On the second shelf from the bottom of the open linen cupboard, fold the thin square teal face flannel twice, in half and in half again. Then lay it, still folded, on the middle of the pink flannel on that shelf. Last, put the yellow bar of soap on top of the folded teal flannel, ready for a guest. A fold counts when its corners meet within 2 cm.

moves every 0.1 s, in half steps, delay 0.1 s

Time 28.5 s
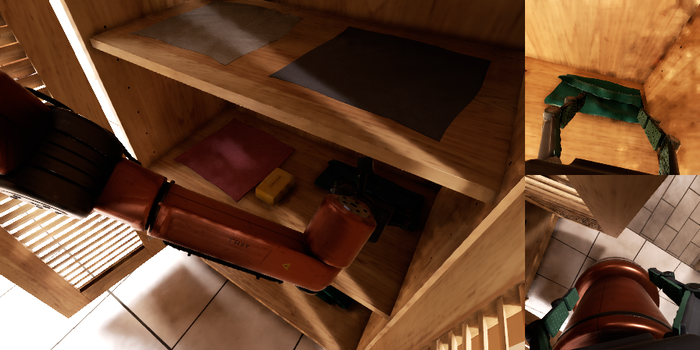C546 R489636219500600500516500401138e443563144 L564629352550558564578500438110e449559311

L525528531498500501500
L523524530
L521518530
L519510528
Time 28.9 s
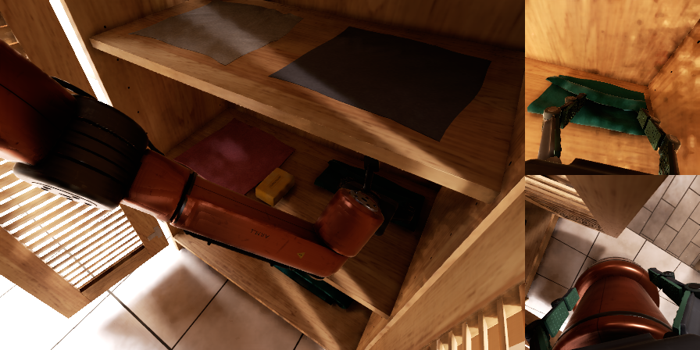C546 R489636219500600500516500401138e443563144 L568633357550559564579500438110e456557312

L521504530
L521500530
L522496528
L519492528
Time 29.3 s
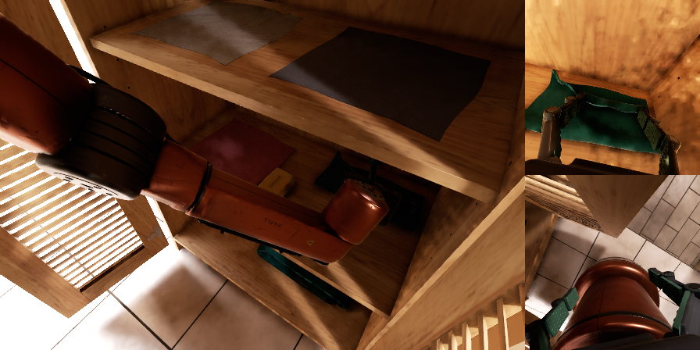C546 R489636219500600500516500401138e443563144 L572634363550559564579500438110e462555313

L521482527502500499500
L515472524503500497500
L503460513505500496500
L484456500506500495460
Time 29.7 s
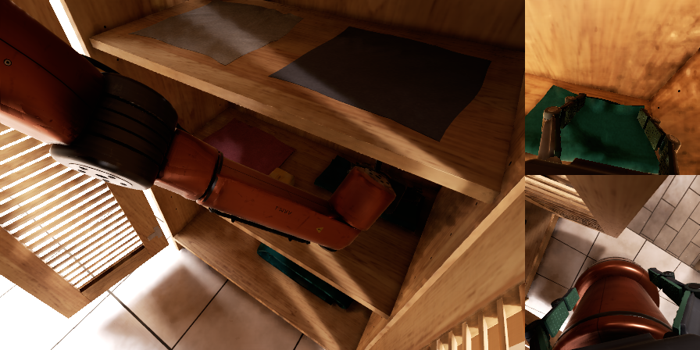C546 R489636219500600500516500401138e443563144 L575629367551557565579500438110e463553316

L453464477506500495460
L426476458506500495460
L405486445505500496460e386532488
L395488440503500497460
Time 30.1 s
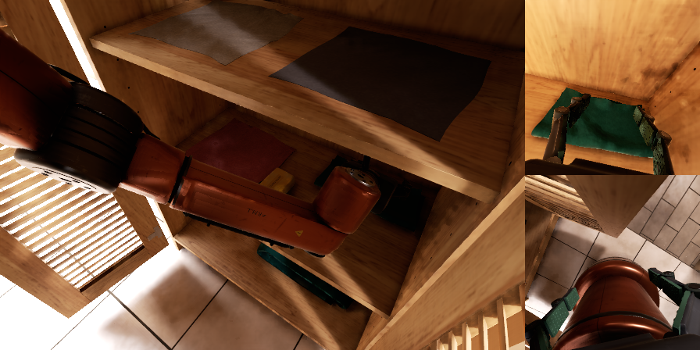C546 R489636219500600500516500401138e443563144 L564624361552554566578500438085e447558316

L391490439503500497464
L396490442
L415494452
L440496465503498497500
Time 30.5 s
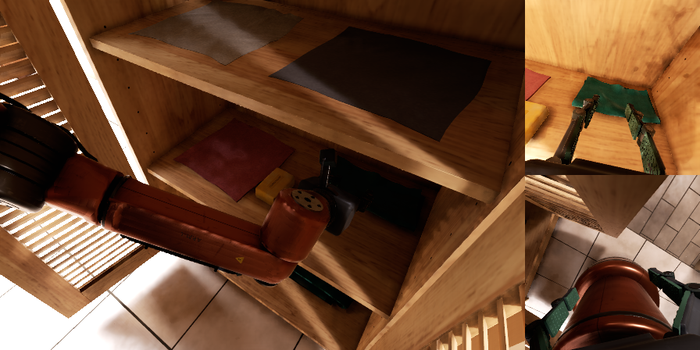C546 R489636219500600500516500401138e443563144 L545622350553553566578499438050e427561313

L466498479
L485500492503500500500
hold
hold
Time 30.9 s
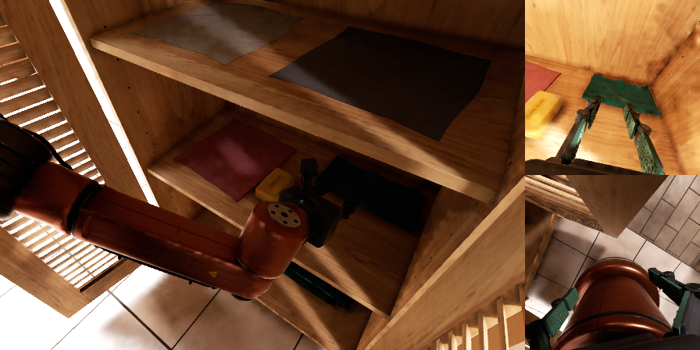C546 R489636219500600500516500401138e443563144 L541622348553552567578500438050e423561312

hold
hold
L502502517497498500500
L504504539494498500500
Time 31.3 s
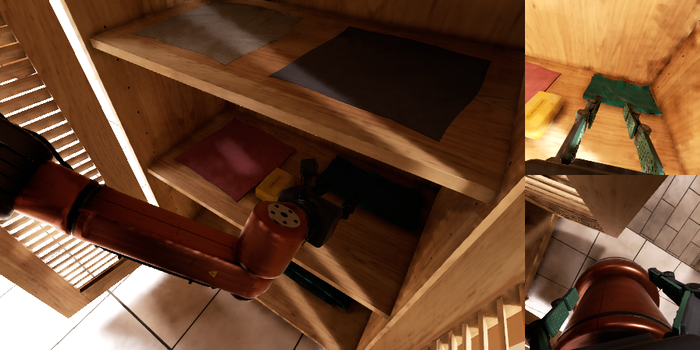C546 R489636219500600500516500401138e443563144 L541622348553552567579500438050e423561312

L508506573492496499500
L511508594489496499500
L512510611486496499500
L514512613486496499500
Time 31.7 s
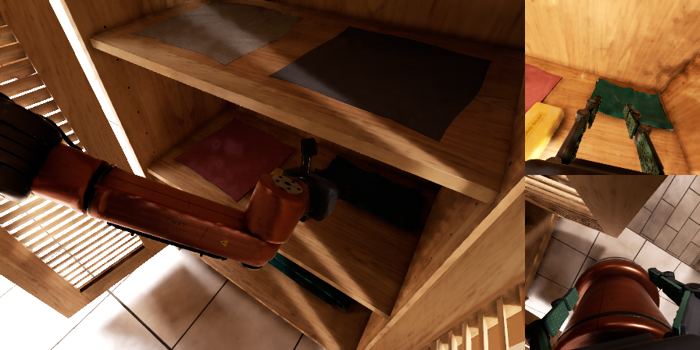C546 R489636219500600500516500401138e443563144 L543624364552556565580495440050e426559320

L516518603487496501500
L517524583489498499500
L515526556493498501500
L510524533496500501500
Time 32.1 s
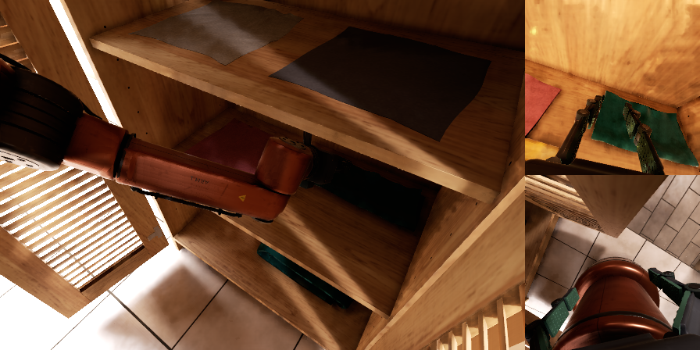C546 R489636219500600500516500401138e443563144 L545628381550560562581491442050e432555327

L508514512
L503506503498500501500
hold
hold
